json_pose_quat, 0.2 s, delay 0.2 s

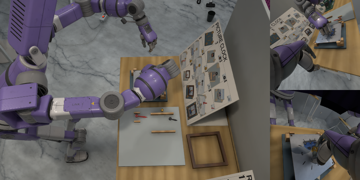R 584 -36 38, 0 0 -100, -59 81 0, 8, tips 18 30 106, 18 63 108, 6 43 74, -10 40 66. L 616 151 77, 0 -1 -100, -49 87 -1, 16, tips 15 -25 125, 15 -68 125, 6 -43 74, -10 -41 66. Base. Camera 441 -651 1043, 6 50 -86, 98 -18 -4
{"right": {"position": [0.584, -0.036, 0.038], "rotation": [0.000, -0.312, 0.950, 0.000], "gripper": 0.008, "thumb": [0.018, 0.030, 0.106], "index": [0.018, 0.063, 0.108], "middle": [0.006, 0.043, 0.074], "ring": [-0.010, 0.040, 0.066]}, "left": {"position": [0.616, 0.151, 0.077], "rotation": [0.000, 0.255, -0.967, 0.003], "gripper": 0.016, "thumb": [0.015, -0.025, 0.125], "index": [0.015, -0.068, 0.125], "middle": [0.006, -0.043, 0.074], "ring": [-0.010, -0.041, 0.066]}, "base": [0.000, 0.000, 0.000]}

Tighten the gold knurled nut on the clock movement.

{"right": {"position": [0.585, -0.039, 0.037], "rotation": [0.001, 0.080, 0.997, -0.002], "gripper": 0.000, "thumb": [0.018, 0.041, 0.102], "index": [0.020, 0.052, 0.103], "middle": [0.006, 0.043, 0.071], "ring": [-0.010, 0.040, 0.063]}, "left": {"gripper": 0.015, "thumb": [0.015, -0.026, 0.125], "index": [0.014, -0.068, 0.125], "middle": [0.006, -0.044, 0.075]}}
